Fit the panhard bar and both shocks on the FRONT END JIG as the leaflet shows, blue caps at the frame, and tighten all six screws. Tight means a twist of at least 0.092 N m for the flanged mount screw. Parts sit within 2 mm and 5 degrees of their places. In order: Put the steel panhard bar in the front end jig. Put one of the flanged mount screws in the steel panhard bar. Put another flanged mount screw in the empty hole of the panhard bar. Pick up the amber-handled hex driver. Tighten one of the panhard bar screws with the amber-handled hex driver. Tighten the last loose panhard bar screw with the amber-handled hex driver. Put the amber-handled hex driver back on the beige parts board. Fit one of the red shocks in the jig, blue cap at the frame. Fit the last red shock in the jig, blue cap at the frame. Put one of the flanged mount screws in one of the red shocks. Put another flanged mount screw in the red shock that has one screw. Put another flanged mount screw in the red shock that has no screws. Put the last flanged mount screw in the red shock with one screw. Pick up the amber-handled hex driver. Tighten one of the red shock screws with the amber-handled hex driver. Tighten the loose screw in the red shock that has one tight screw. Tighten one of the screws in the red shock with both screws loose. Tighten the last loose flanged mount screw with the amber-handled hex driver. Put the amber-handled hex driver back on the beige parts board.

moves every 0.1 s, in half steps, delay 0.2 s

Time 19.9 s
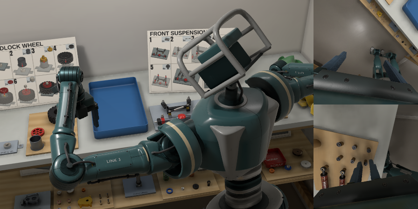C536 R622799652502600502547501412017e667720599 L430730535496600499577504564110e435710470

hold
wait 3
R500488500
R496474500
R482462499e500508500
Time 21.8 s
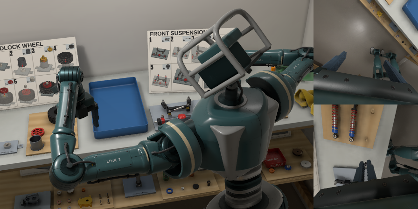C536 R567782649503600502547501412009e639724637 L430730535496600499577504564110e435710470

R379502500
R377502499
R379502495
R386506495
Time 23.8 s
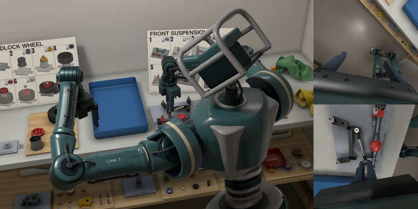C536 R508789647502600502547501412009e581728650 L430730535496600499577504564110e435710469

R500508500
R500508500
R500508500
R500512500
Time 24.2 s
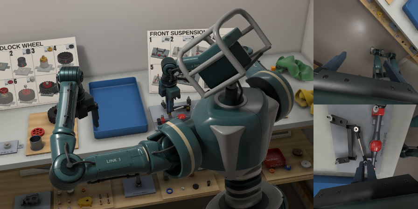C536 R507790647502600502547501412009e580729650 L430730535496600499577504564110e435710469

hold
hold
hold
R501506498
hold
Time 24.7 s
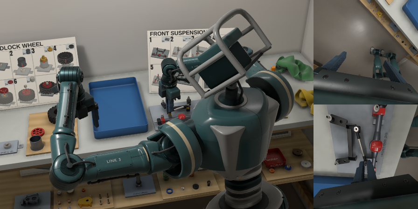C536 R507792647502600503547501412009e580729650 L430730535496600499577504564110e435710469

hold
hold
R501498498498500499515
hold
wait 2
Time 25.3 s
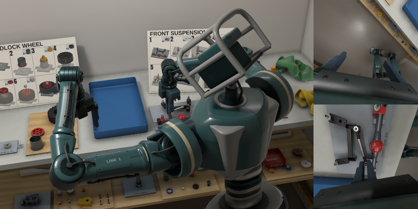C536 R507792647502600502547501412009e580730650 L430730535496600499577504564110e435710469

hold
hold
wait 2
R500488500
R502478501
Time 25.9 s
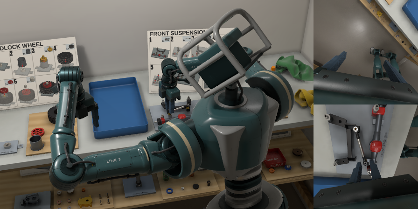C536 R508792647502600502547501412024e580730650 L430730535496600499577504564110e435710469

R516472500
R537474501
R567478501e563482508
R593484500
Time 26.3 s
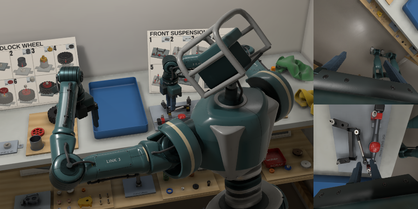C536 R510787647502600502547501412024e582728650 L430730535496600499577504564110e435710469

R608486502 L500498500
R615488506
R620494507
R621500505
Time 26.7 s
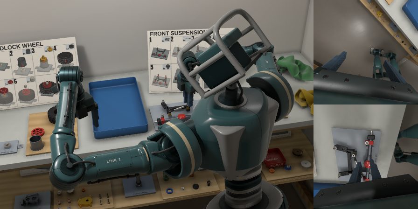C536 R531783648502600502547501412024e601725651 L430730535496600499577504564110e435710470

R621500505
R618496505
R618498505
R618502505
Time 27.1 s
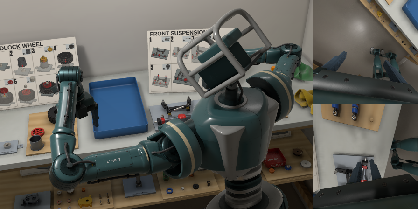C536 R557783649502600502547501412024e627724644 L430730535496600499577504564110e435710470

R621504505
R618504505
R619508504
R619512504e565496404 Le500500500
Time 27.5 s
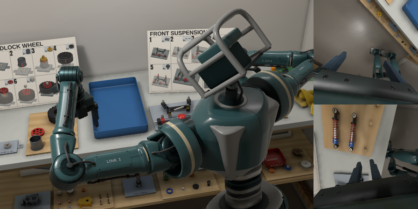C536 R583783650502600502547501412024e649723628 L430730535496600499577504564110e435710470

R621516505e551498407
R618518505e542496411
R611522506e532496424
R597524505
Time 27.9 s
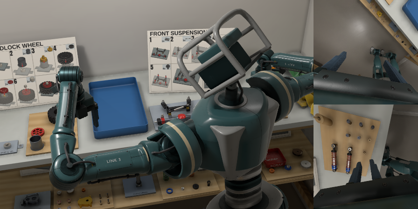C536 R606785651502600502547501412024e664722607 L430730534496600499577504564110e435710470

R575530503
R553534501
R527530502
R511522502
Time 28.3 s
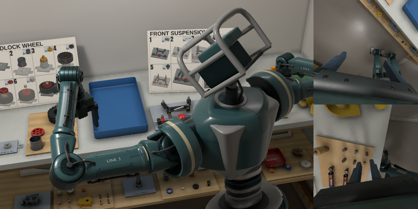C536 R629792652502600502547501412024e669721593 L430730535496600499577504564110e435709469

R502512501
hold
hold
hold
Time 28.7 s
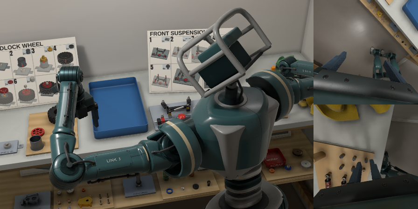C536 R631796653502600502547501412024e669720593 L430730535496600499577504564110e435709469

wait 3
R500502500
R501506498
R501514498
R501518498
R500514500
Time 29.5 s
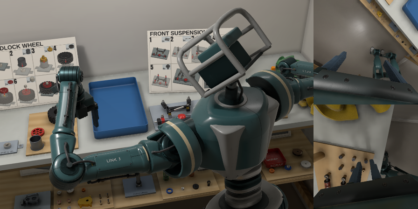C536 R631797652502600502547501412024e669720593 L430730535496600499577504564110e435709469

hold
hold
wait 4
R500500500500500500476
hold
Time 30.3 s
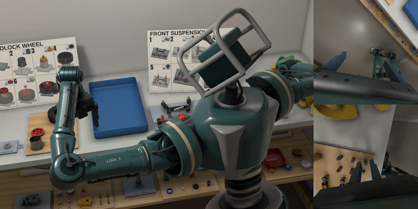C536 R631799652502600502547501412024e669720594 L430730535496600499577504564110e435709469

hold
hold
hold
hold
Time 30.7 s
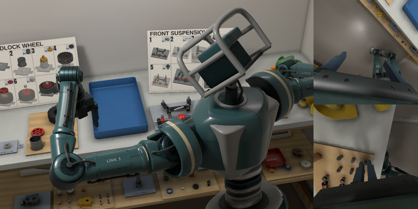C536 R631799652502600502547501412010e669720594 L430730535496600499577504564110e435709469

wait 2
R500490500
R500478500
R488464500e501506494
R471452501
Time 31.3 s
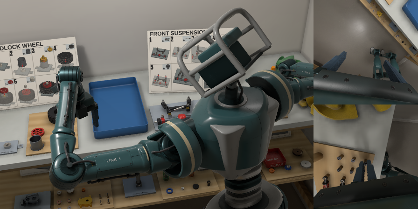C536 R631798652502600502547501412009e669720593 L430730535496600499577504564110e435709469

R441452504
R414460507
R396470505
R389476506
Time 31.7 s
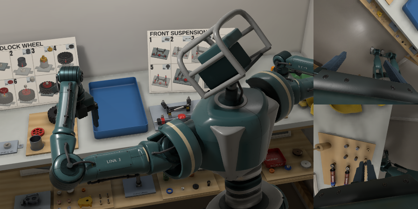C536 R622788653502600502547501412009e669721595 L430730534496600499577504564110e435710470

R385480505
R384486507
R386490507
R388494508
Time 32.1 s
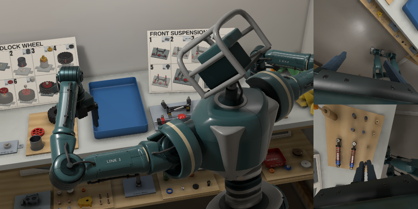C536 R597783654503600502547500412009e661722613 L430730535496600499577504564110e435710470

R389496510
R389496510e413500576
R386498511e405498569
R384502510e398500560
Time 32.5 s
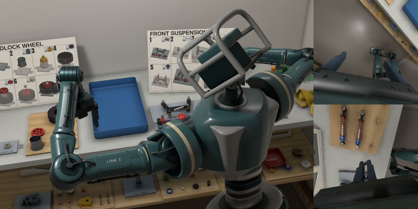C536 R573782656503600501547500412009e645724633 L430730535496600499577504564110e435710470

R384506510e395502551
R385506508
R395512507
R410516507
